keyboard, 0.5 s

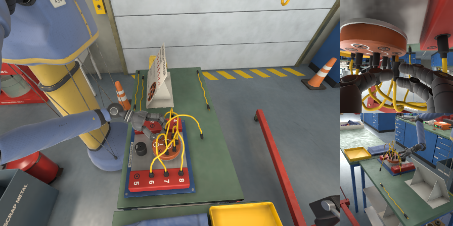R -34 671 474, 91 38 -19, 21 -1 98, 7, tips 0 -17 160, 15 14 162, -15 11 160. Base. Camera 808, -1 75 66, 100 1 0

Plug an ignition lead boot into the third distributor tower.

> f12 k1 l1 x7 thumb 0 2 -2 index 0 -1 -2 middle 0 -1 -2
